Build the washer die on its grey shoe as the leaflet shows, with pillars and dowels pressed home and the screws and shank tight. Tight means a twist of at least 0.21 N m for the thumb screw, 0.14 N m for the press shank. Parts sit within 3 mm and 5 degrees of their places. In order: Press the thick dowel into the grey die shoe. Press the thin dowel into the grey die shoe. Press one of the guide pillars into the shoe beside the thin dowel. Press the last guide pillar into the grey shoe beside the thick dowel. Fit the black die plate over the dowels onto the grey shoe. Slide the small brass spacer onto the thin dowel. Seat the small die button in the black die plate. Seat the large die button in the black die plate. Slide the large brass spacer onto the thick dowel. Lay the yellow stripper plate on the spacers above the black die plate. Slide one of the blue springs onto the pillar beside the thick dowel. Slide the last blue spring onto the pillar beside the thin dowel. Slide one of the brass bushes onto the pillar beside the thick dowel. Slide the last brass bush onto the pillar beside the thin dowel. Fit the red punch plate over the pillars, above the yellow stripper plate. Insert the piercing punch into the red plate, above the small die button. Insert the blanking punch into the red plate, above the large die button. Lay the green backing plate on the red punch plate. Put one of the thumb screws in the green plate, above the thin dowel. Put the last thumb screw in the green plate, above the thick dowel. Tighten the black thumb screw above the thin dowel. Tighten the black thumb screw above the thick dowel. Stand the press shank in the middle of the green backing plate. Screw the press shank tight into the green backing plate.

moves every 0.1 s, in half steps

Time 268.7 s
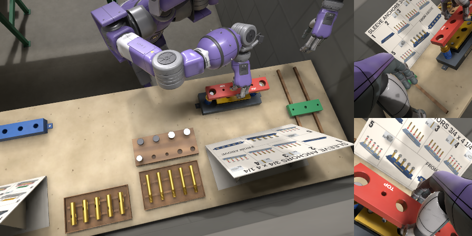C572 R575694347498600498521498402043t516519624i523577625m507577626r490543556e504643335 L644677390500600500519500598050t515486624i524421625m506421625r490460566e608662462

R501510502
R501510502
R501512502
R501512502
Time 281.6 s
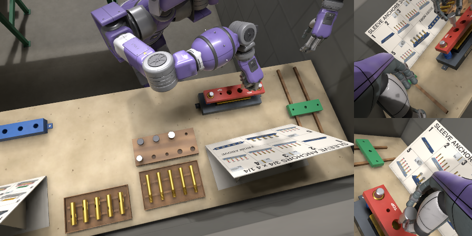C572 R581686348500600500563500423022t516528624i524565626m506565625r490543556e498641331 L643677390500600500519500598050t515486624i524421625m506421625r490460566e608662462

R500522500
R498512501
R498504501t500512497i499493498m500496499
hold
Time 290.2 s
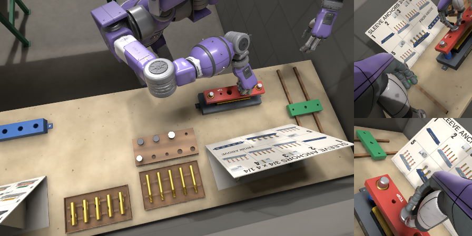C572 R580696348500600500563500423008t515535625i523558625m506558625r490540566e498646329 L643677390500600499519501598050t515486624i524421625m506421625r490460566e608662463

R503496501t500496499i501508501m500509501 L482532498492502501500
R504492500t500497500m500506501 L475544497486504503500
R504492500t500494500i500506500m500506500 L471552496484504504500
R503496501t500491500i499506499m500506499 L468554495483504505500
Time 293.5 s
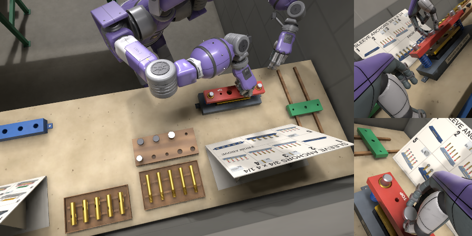C572 R580699348500600500563500423022t515528624i524566626m506565625r490540561e499647329 L624709387491594467525534590050t515486624i524421625m506421625r490460566e598670486

Rr500500497
hold
Rr500501497
R499500503
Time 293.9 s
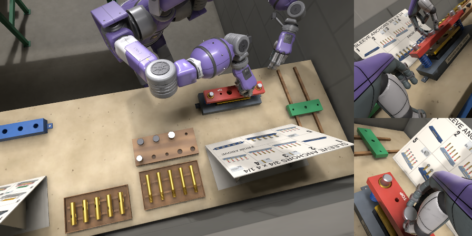C572 R580699348500600500563500423022t515528624i524566626m506565625r490540558e499647329 L624709387491594467525534590050t515486624i524421625m506421625r490460566e598670486

R499500503499500498500
Rr500501499
R498500501499500498500
hold
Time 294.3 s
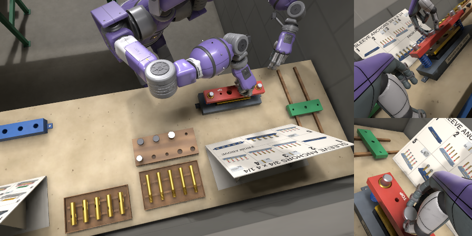C572 R580699348501600499563499423022t515528624i524566626m506565625r490542557e498647329 L624709387491594467525534590050t515486624i524421625m506421625r490460566e598670486

R498500501499500498500t500507499r500501499
hold
R498500501
R498500501499500498500
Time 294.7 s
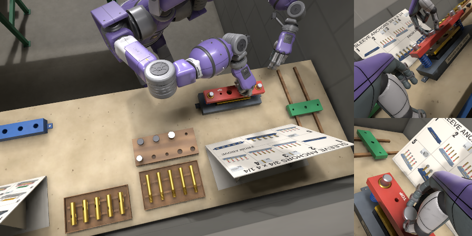C572 R580699348502600499563498423022t515528624i524566626m506565625r490543556e498647329 L624709387491594467525534590050t515486624i524421625m506421625r490460566e598670486

hold
hold
R498500501501500497500
hold
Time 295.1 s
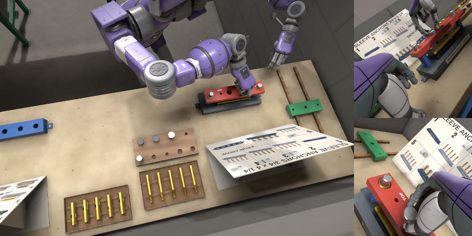C572 R580699348504600499563497423022t515528624i524566626m506565625r490543556e498647328 L624709387491594467525534590050t515486624i524421625m506421625r490460566e598670486

hold
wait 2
R500500500499500498500
hold
R501500502
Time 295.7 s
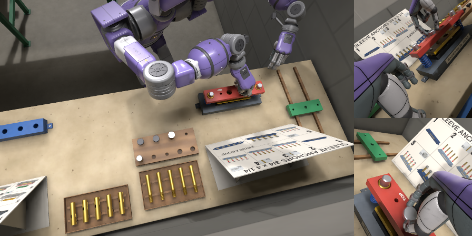C572 R580699348505600499563496422022t515528624i524566626m506565625r490543556e497647328 L624709387491594467525534590050t515486624i524421625m506421625r490460566e598670486

hold
R501500502499500498500
R500500500
hold
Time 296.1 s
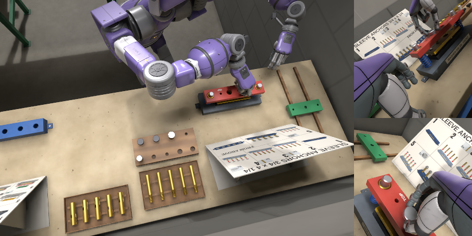C572 R580699349505600499563496422022t514528624i524566626m506566625r490543556e497647328 L624709387491594467525534590050t515486624i524421625m506421625r490460566e598670486

R500502500
R502504499
R502506499
hold
hold
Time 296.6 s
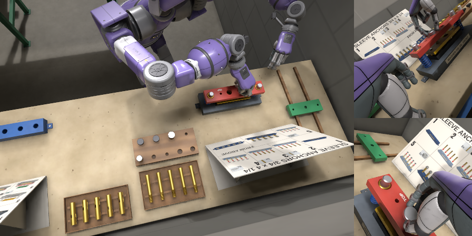C572 R580699348506600499563495422022t514528624i524565626m506565625r490543556e497647328 L624709387491594467525534590050t515486624i524421625m506421625r490460566e598670486

hold
R500502500
R498500501
R500498500t502508499
R500496500
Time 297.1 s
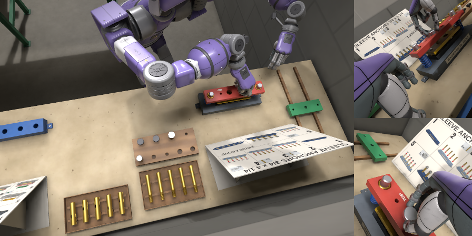C572 R580699348505600499563496422022t514528624i524565625m506565625r490543556e497647328 L624709387491594467525534590050t515486624i524421625m506421625r490460566e598670486

R500494500
R500494500
hold
R502498499
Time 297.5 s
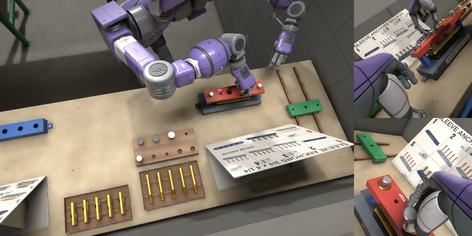C572 R580698348505600499563496422022t515528625i524565626m506565625r490543556e497647328 L624709387491594467525534590050t515486624i524421625m506421625r490460566e598670486

hold
R504498500
hold
hold
hold
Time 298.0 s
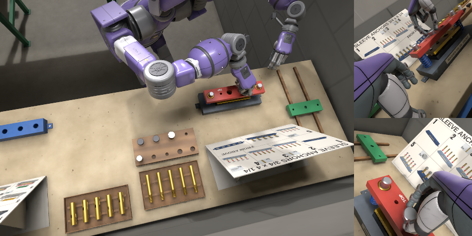C572 R581698348505600499563496422022t515528625i524565625m506565625r490543556e498647328 L624709387491594467525534590050t515486624i524421625m506421625r490460566e598670486

Rt502513496i499494498m500496499
R499500498499500498500t502514496i499493498
Rt502516495i499491498m500493498
R500500500499500498500
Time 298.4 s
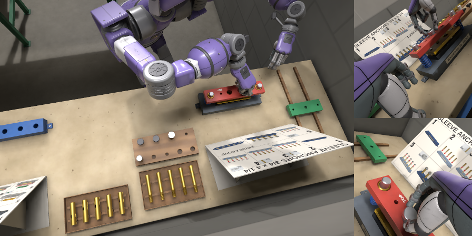C572 R581698348506600498563495422021t515529624i524565626m506565625r490543556e497647328 L624709387491594467525534590050t515486624i524421625m506421625r490460566e598670486

R500500500499500498500
R500500500499500498500
R500500500499500498500
hold
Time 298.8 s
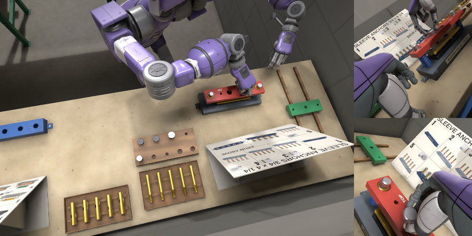C572 R581698348507600498563494423021t515528624i524565626m506565625r490543556e497647328 L624709387491594467525534590050t515486624i524421625m506421625r490460566e598670486

R500498500499500498500
hold
R500500500499500498500
R500500500499500498500
